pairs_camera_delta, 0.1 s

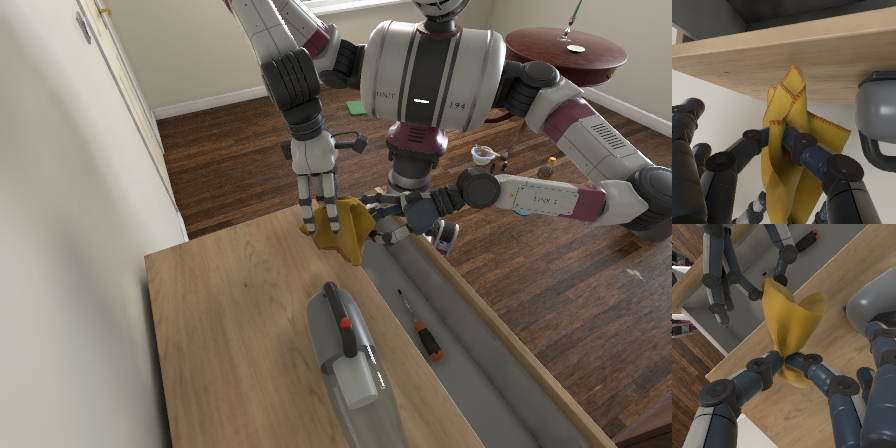R -9 -51 662, 25 70 67, -19 71 -68, 0, tips 0 -9 145, 23 78 145, 0 8 147, -23 77 145. L 72 18 732, -88 39 28, 10 72 -68, 0, tips 0 6 146, 23 -77 145, 0 -10 148, -23 -78 145. Camera 826, 0 -69 -73

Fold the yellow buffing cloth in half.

R: position x=-1 y=+2 z=-1 rotation rx=+0.8 ry=-12.1 rz=-12.7 thumb thumb_x=+0 thumb_y=+28 thumb_z=-17 index index_x=+0 index_y=+0 index_z=+0 middle middle_x=+0 middle_y=-41 middle_z=-31 ring ring_x=+0 ring_y=+0 ring_z=+0 | L: position x=+0 y=-8 z=+6 thumb thumb_x=+0 thumb_y=-29 thumb_z=-19 index index_x=+0 index_y=+0 index_z=+0 middle middle_x=+0 middle_y=+42 middle_z=-30 ring ring_x=+0 ring_y=+0 ring_z=+0
